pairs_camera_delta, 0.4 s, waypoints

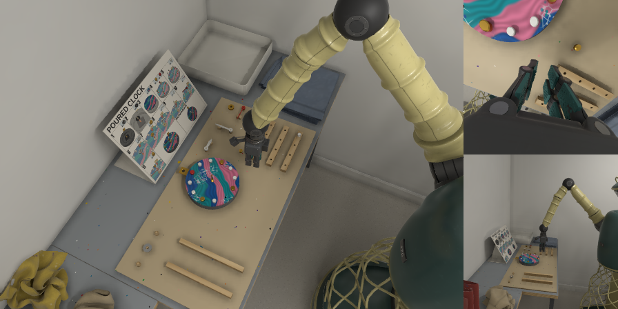R 80 17 1437, 1 51 86, 25 -83 49, 22. Base. Camera 1336, -1 -51 -86

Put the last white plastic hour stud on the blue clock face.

position x=+114 y=-77 z=+44 rotation rx=+0.5 ry=+3.1 rz=+5.5 | base forward=+0 left=+0 turn_left=+0.0
